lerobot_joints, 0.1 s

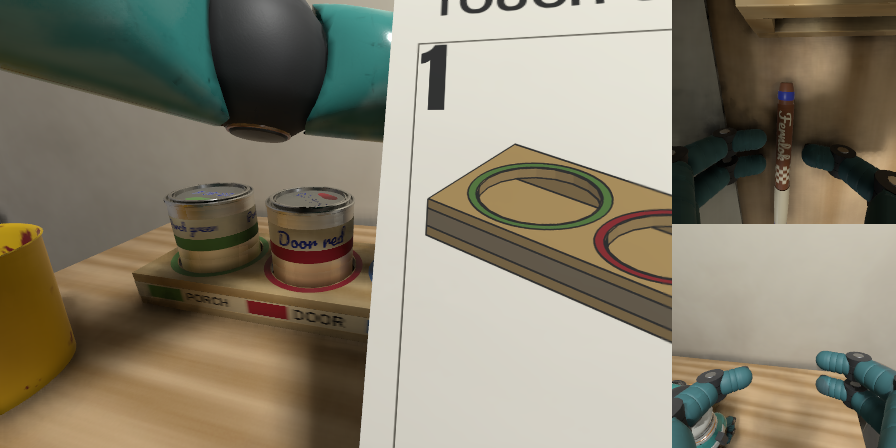R joints 40 57 18 128 67 -81 108, 491 -272 366, 85 41 -34, 43 -90 1, 52, tips 0 -35 133, 12 34 134, -12 34 134. L joints 85 10 -69 68 -106 89 85, 449 -98 1, -1 0 -100, 98 20 -1, 28, tips 0 23 130, 12 -22 131, -12 -22 131. Torso joints 481. Base. Head 28 22. Camera 190 44 214, 82 44 -37, 47 -88 0
{"right_j1.pos": 40.4, "right_j2.pos": 57.1, "right_j3.pos": 17.6, "right_j4.pos": 128.1, "right_j5.pos": 67.0, "right_j6.pos": -80.6, "right_j7.pos": 108.0, "right_grip.pos": 41, "right_thumb_x.pos": 0.0, "right_thumb_y.pos": -35.1, "right_thumb_z.pos": 132.9, "right_index_x.pos": 11.5, "right_index_y.pos": 34.0, "right_index_z.pos": 133.8, "right_middle_x.pos": -11.5, "right_middle_y.pos": 34.2, "right_middle_z.pos": 133.9, "left_j1.pos": 85.1, "left_j2.pos": 10.3, "left_j3.pos": -69.3, "left_j4.pos": 68.5, "left_j5.pos": -105.6, "left_j6.pos": 88.9, "left_j7.pos": 84.9, "left_grip.pos": 22, "left_thumb_x.pos": 0.0, "left_thumb_y.pos": 22.9, "left_thumb_z.pos": 129.7, "left_index_x.pos": 11.5, "left_index_y.pos": -22.0, "left_index_z.pos": 130.9, "left_middle_x.pos": -11.5, "left_middle_y.pos": -21.9, "left_middle_z.pos": 130.8, "t1.pos": 481.1, "forward.pos": 0.0, "left.pos": 0.0, "turn_left.pos": 0.0, "pan.pos": 28.1, "tilt.pos": 22.0}

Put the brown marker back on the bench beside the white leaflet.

{"right_j1.pos": 40.4, "right_j2.pos": 57.1, "right_j3.pos": 17.6, "right_j4.pos": 128.1, "right_j5.pos": 67.0, "right_j6.pos": -80.6, "right_j7.pos": 108.0, "right_grip.pos": 42, "right_thumb_x.pos": 0.0, "right_thumb_y.pos": -35.2, "right_thumb_z.pos": 132.8, "right_index_x.pos": 11.5, "right_index_y.pos": 34.7, "right_index_z.pos": 133.9, "right_middle_x.pos": -11.5, "right_middle_y.pos": 34.5, "right_middle_z.pos": 134.0, "left_j1.pos": 85.1, "left_j2.pos": 10.4, "left_j3.pos": -69.3, "left_j4.pos": 68.6, "left_j5.pos": -105.5, "left_j6.pos": 88.9, "left_j7.pos": 84.9, "left_grip.pos": 23, "left_thumb_x.pos": 0.0, "left_thumb_y.pos": 23.3, "left_thumb_z.pos": 129.9, "left_index_x.pos": 11.5, "left_index_y.pos": -22.6, "left_index_z.pos": 131.1, "left_middle_x.pos": -11.5, "left_middle_y.pos": -22.5, "left_middle_z.pos": 131.0, "t1.pos": 481.1, "forward.pos": 0.1, "left.pos": -0.1, "turn_left.pos": 0.0, "pan.pos": 28.1, "tilt.pos": 22.0}
